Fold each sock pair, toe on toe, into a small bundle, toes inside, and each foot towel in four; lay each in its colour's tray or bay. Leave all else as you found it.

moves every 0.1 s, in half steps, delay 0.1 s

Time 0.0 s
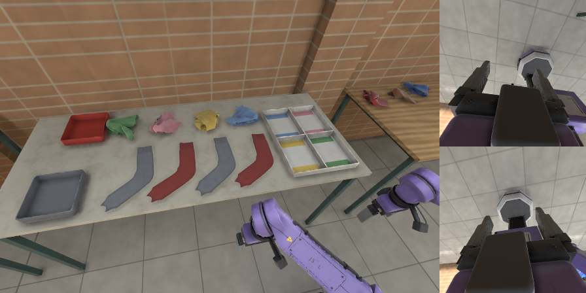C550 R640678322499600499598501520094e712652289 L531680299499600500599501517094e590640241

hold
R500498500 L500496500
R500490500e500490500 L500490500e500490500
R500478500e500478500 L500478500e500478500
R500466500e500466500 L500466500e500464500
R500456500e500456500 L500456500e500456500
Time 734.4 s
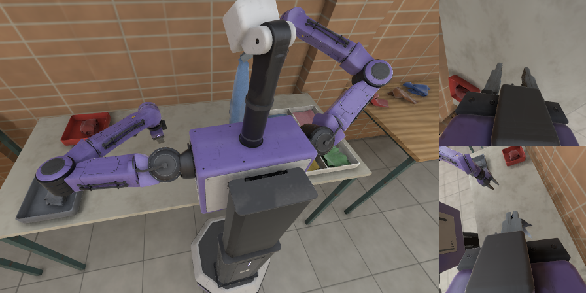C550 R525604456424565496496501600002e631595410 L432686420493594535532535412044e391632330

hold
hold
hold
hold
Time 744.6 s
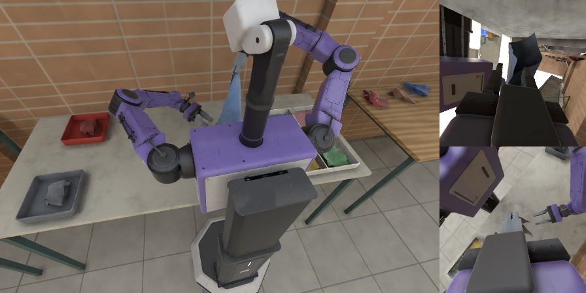C550 R517607433463571441416500554003e608591424 L493683440583534457547497588042e419621398

L537516480500500500496
L534516484
L529514486
L525510488
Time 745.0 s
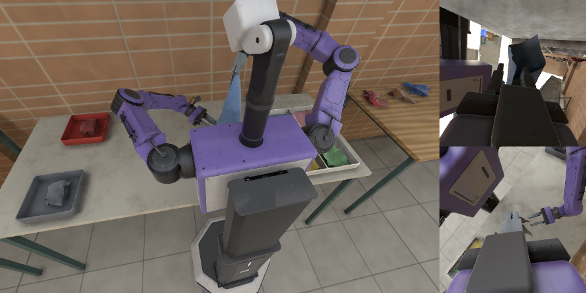C550 R517607433463571441416500554003e608591424 L500686437583534457547497588038e420621399

L518506492
L511504495
L506502498500500500503
hold
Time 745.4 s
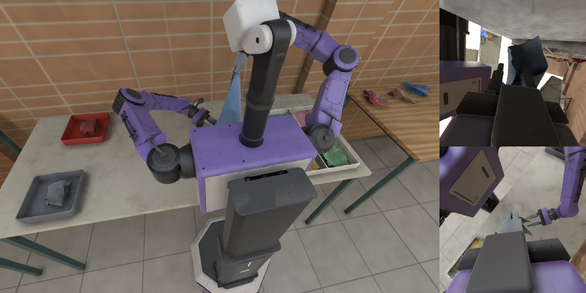C550 R517607433463571441416500554003e608591424 L503688435583534457547497588038e421621400

L500500500500500500497
hold
hold
hold
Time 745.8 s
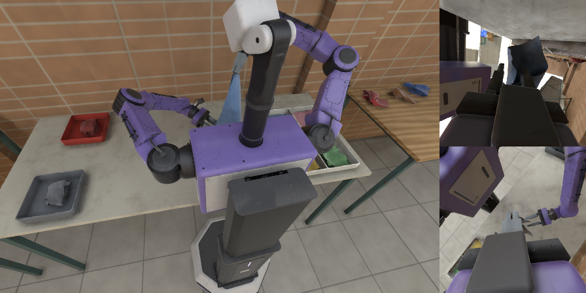C550 R517607433463571441416500554003e608591424 L503688435583534457547497588037e421621400

hold
L499496503500500500489
L497494503500500500478
L496492506
L498492505
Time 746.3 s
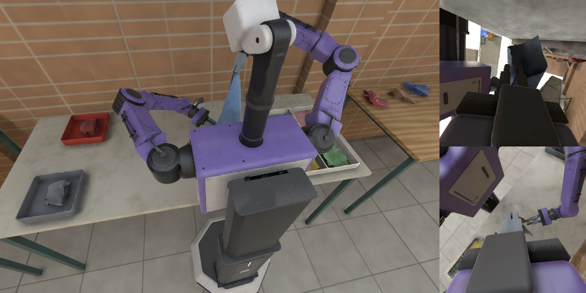C550 R517607433463571441416500554003e608591424 L503687436583534457547497588015e421621400

hold
hold
hold
L500500500500500500494
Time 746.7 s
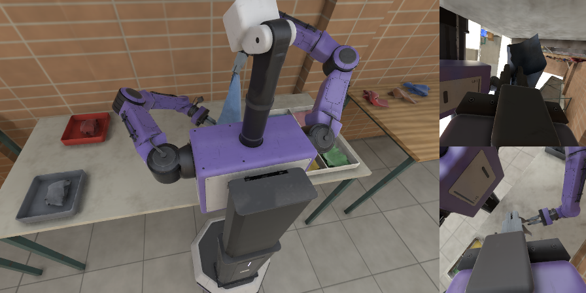C550 R517607433463571441416500554003e608591424 L502686436583534457547497588015e421621400

hold
hold
hold
L500500500500500500495
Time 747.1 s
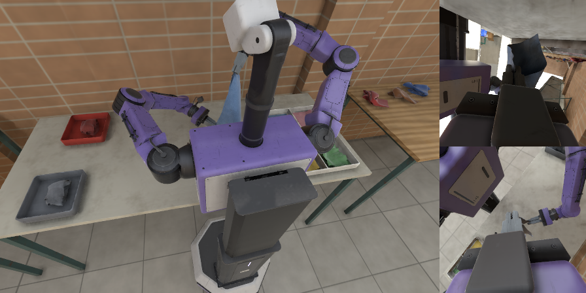C550 R517607433463571441416500554003e608591424 L502686437583534457547497588007e421621400

hold
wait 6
R504502505498508501500 L492492501502496506500
R506502508498516501500 L484484504505492511500
R510502513499522503500 L476476505505488517500
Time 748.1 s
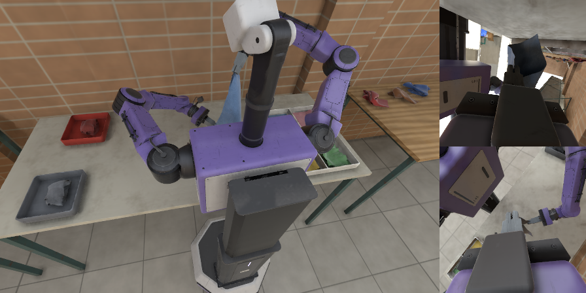C550 R517607433462571441416501555003e609591424 L502686437583535457547497588002e421620399

R512502513499522503500 L472474505505488517500
R513504516499522503500 L468470507505490517500
R512506519499522503500 L466468507505490517500
R513506521499524503500 L463466511505490517500
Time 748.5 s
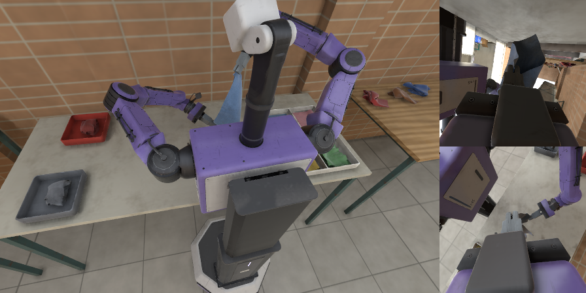C550 R519607436452570447425500566003e615593422 L497681438582546465540499592002e417610394

R513506521499524503500 L461466512505488517500
R513506521499524503500 L461466510505490517500
R511506521499522503500 L459464506506490519500e487460464
R512508523498524501500 L460464508506490519500
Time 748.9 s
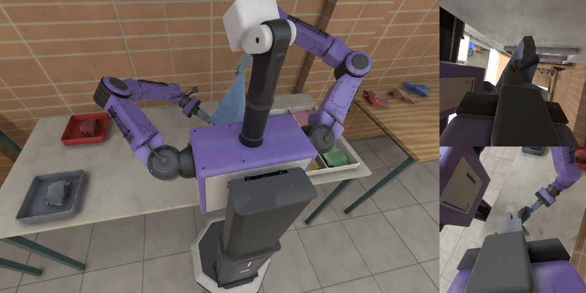C550 R521608439445569453434500575003e619594420 L491676440579554471534500594002e416604390

R511508521498524501500 L461464510505488517500
R512506523499524503500 L461466512505488517500
R514508523499522503500 L461466512505490517500
R514508523499522503500 L463466511503490518500
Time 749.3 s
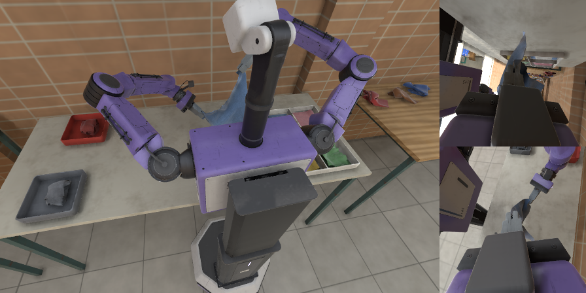C550 R523610443438568460446500584003e624596418 L484670441574563479528500596002e414597383

R514508523497522503500 L465466510505490517500
R514510523499524503500 L468470511505488517500
R514510523499524503500 L470472510505488517500
R511510521499524503500 L472474511506488519500
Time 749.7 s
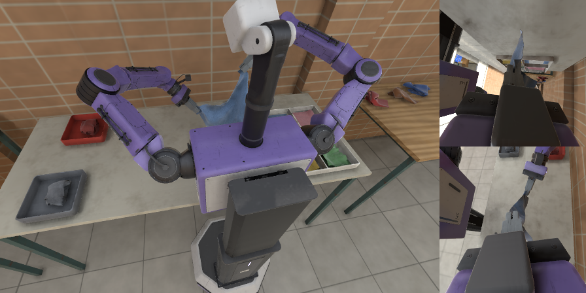C550 R525611447432566468457500591003e628598415 L478664443568571485521500598002e414591378

R512510523496524502500 L475476512506490519500
R510512524493524503500 L477480514503490518500
R510514524489526505500 L480482515500490515500
R512518523487526505500 L482482514500492515500
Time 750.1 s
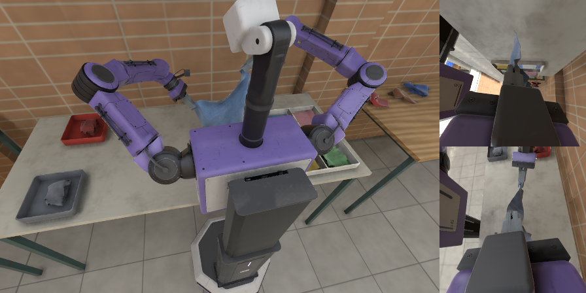C550 R527613451427565477471501596003e632600413 L473660445561579492515499599002e417586375

R514522524487528505500 L483482516500492515500
R512528525485528506500 L483484516500492515500
R511530528485528506500 L483484518499490513500
R510536530485526506500 L483484516499490513500
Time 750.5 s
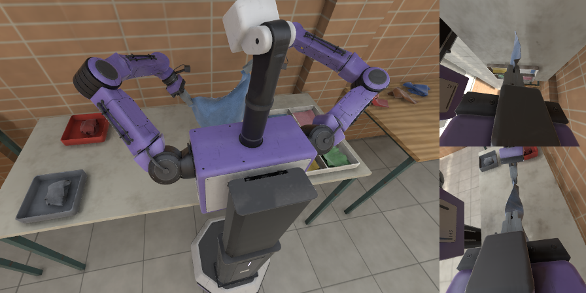C550 R529617456422560484487509599002e635603411 L470657448554584494510500600002e420582374

R511540532485526506500e519530494 L483484518500490515500
R511542532485528506500 L483484518500492515500
R511544532485528506500 L483484518500492515500e517488504
R511544532485528506500 L485484517500492515500e517492504
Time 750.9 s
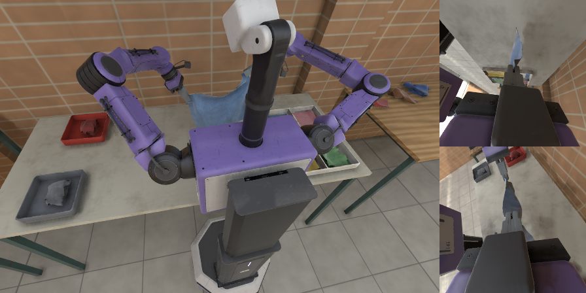C550 R531624461418556492502518598002e638608410 L467654451547588497504502600002e424579375

R510546530487528505500 L485484517500492515500e519490503
R508544529487528505500 L485486517501492513500e523488503
R507542527485528506500 L485486517501492513500
R509542527485528506500 L486486514500492515500
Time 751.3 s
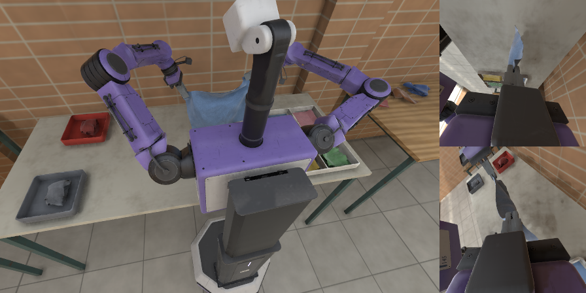C550 R533633467415553503520527594002e641612408 L464651454538592499499502600002e428576376

R511540526485528506500 L486488514500490515500
R510538524485526506500 L490490513500490515500
R510538524485528506500 L491490515500490515500
R507534521485528506500 L492490512500492515500
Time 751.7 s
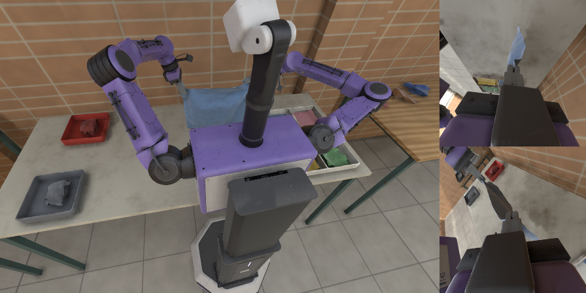C550 R534639471414550511532536588002e643614407 L462649457531595500493502600002e432575376

R506532519485528506500 L491492510499492513500
R504526516486526508500 L492494508499492513500
R503520514486528508500 L493494505499492513500
R501514508485528506500 L497496503500492515500
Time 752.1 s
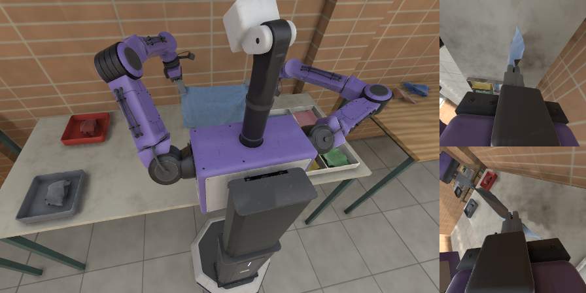C550 R536645475415548520544545578002e644615406 L460648459522597501488502599002e437573377

R502508506487526505500 L497498503500492515500
R501504502491518504500
hold
hold
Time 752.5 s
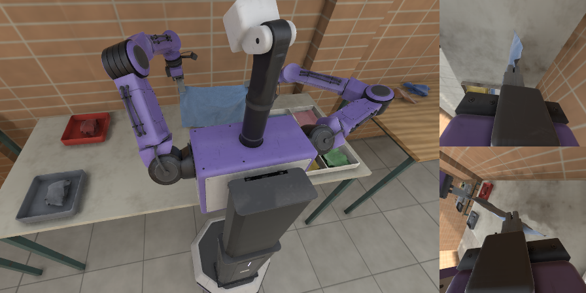C550 R536647476417547530554553566002e644615404 L460648459514599501484501599002e442571378

hold
hold
hold
hold
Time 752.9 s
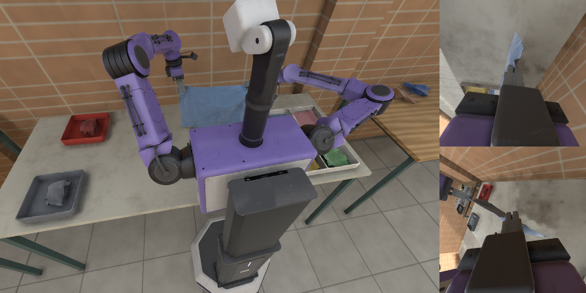C550 R536647476417547530554553565002e644615404 L460648459514599502484501599002e442571378

hold
hold
hold
hold
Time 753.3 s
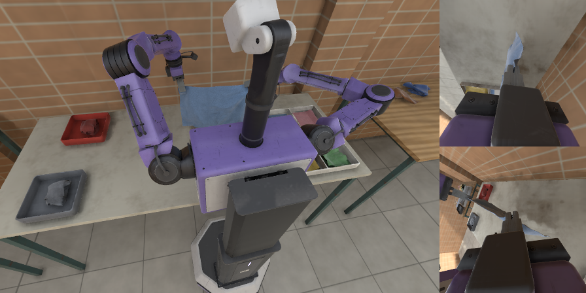C550 R536647476417547530554553566002e644615404 L460648459514599502484501599002e442571378

hold
hold
hold
hold
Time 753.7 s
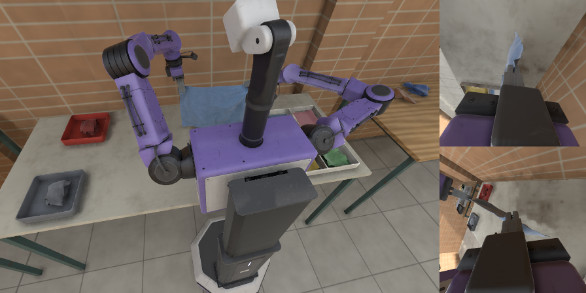C550 R536647476417547530554553566002e644615404 L460648459514599502484501599002e442571378

hold
R500502500 L499502498
R501516497497496497500 L499518498
R503530497493494494500 L497540497497498499500
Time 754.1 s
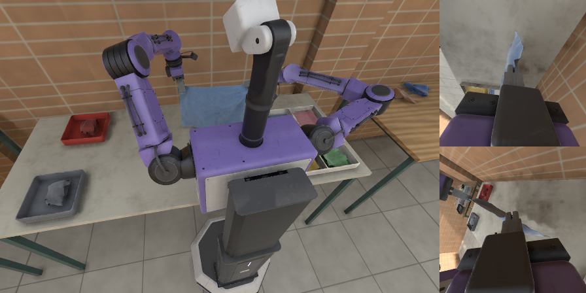C550 R536647476417547530554553566002e644615404 L460648459514599502484501599002e442571378

R503544497491492493500 L494562496
R502550499491490493500 L493572494496500500500e486518519
R500550496489490494500 L496570491
R502544488491490493500 L499560487497500499500
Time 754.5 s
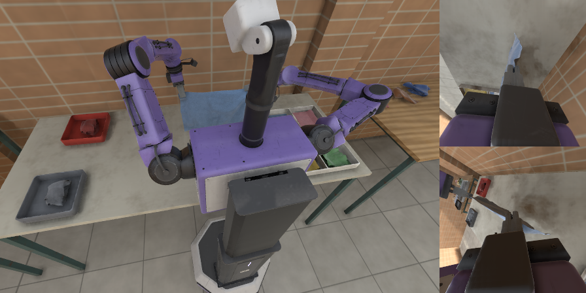C550 R536653476417551524553554565002e643615406 L459656459514599500483502599002e441573380

R505532476490490491500 L501542476497500499500
R511520463490490491500 L504528464
R514512449491490493500 L507516449496500500500
R514510440491490493500 L511514442
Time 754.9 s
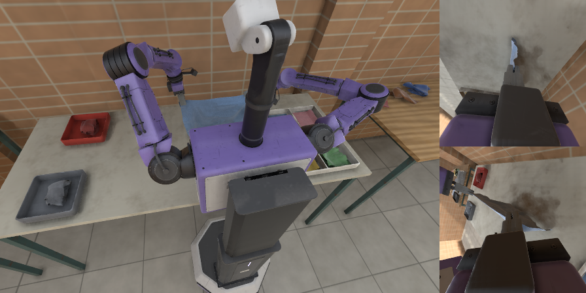C550 R537660473419556516551556565002e643616407 L459665455515599498484504599002e439574381

R515514437491490493500 L512514439496500500500
R512516441488490492500 L511518442496500500500
R511524442488490492500 L510522444e492490475
R511528442488490492500 L510526446496500500500
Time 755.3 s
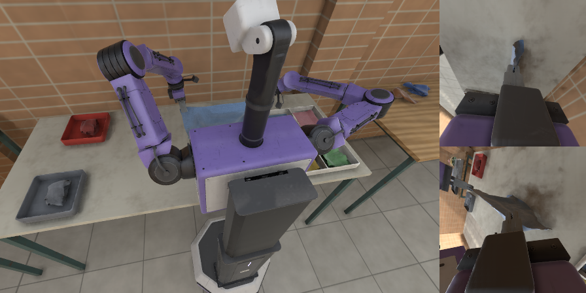C550 R539662462420559508550558565002e646618403 L461668445515599496484506598002e439571376

R511532442491490493500 L508528447496500500500
R511530443491490493500 L507530448496498500500
R511532443491490493500 L508534447496498500500
R510532446490490491500 L508536447496500500500
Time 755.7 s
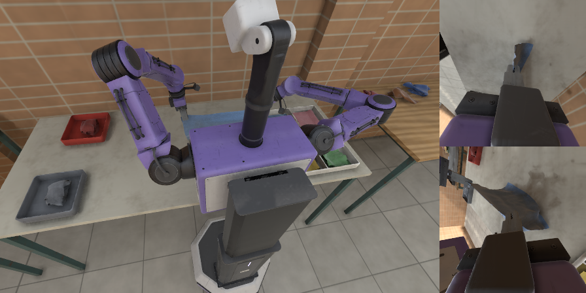C550 R541667452422563500548560564002e648622399 L463673436515599494484508598002e438570372

R512536450490490491500 L508538447496500500500
R511540452490490491500 L509536449496500500500
R511540454489490494500 L508536451496500500500e495500498
R511540454489490494500 L508538451
